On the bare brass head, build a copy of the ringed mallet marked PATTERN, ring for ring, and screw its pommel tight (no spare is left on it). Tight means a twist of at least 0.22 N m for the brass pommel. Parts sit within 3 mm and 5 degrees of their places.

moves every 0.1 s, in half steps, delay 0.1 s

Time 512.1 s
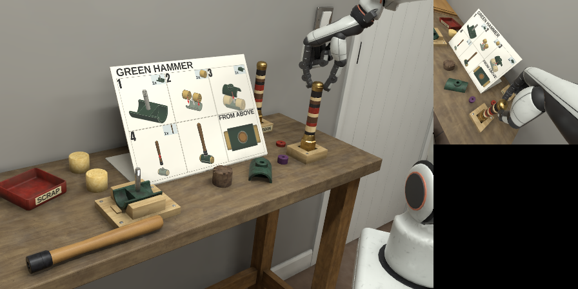C524 R575586557500600500412500547014t518540676i523587678m509564589r486561579l469560572e616514443

R499498497502508501500t508533489i505470488
R499498497502508501500
R499498497500508500500i504470488
R499498497500508500500
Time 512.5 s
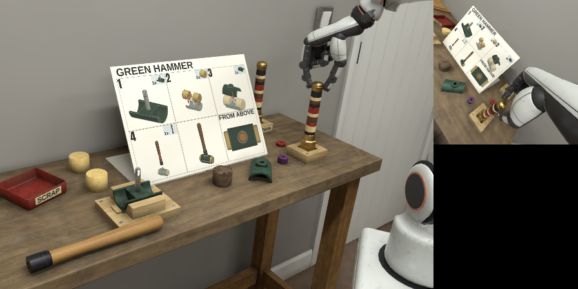C524 R575586557500600500415500552013t518541676i525587678m509564589r486561579l469560572e616514441

R498498499501508498500
R500498500501510498500t510532490
R500498500500510500500
R501496498502508501500
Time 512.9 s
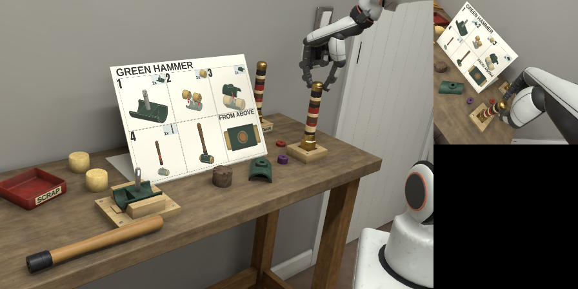C524 R575586556501600500418501557013t517541676i522587678m509564589r486561579l469560572e616514440

R501496498502506501500t512532490i505471489
R498496499500506500500
hold
R498498499500504500500
